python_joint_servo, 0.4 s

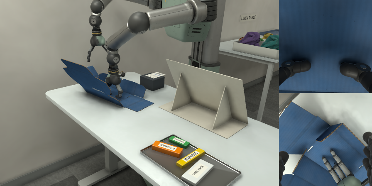R joints 107 37 -117 101 -71 14 -14, 516 -209 934, -7 2 -100, -97 23 7, 122, tips 0 -70 145, 23 67 149, 0 69 147, -23 70 147. L joints 84 5 -119 83 -59 -3 107, 483 -3 753, 1 -1 -100, -46 89 -1, 40, tips 0 30 128, 23 -102 130, 0 -28 130, -23 -101 130. Torso joints 744. Base. Camera 822 1363 1361, -32 -87 -38, -94 34 2
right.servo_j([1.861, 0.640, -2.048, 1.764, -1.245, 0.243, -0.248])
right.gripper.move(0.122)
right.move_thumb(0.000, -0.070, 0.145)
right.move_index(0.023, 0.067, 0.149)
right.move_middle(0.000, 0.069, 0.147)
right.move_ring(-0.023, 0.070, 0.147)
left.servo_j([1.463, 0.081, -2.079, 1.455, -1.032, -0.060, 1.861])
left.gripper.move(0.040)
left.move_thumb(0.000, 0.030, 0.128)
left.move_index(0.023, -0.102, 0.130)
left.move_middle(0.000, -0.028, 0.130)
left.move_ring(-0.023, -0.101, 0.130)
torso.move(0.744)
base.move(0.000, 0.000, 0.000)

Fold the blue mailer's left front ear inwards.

right.servo_j([1.868, 0.716, -2.047, 1.982, -1.192, 0.087, -0.303])
right.gripper.move(0.093)
right.move_thumb(0.000, -0.058, 0.145)
right.move_index(0.023, 0.055, 0.147)
right.move_middle(0.000, 0.051, 0.147)
right.move_ring(-0.023, 0.054, 0.147)
left.servo_j([1.440, 0.066, -2.095, 1.419, -1.023, -0.054, 1.844])
left.gripper.move(0.060)
left.move_thumb(0.000, 0.033, 0.131)
left.move_index(0.023, -0.104, 0.128)
left.move_middle(0.000, -0.044, 0.138)
left.move_ring(-0.023, -0.103, 0.128)
torso.move(0.743)
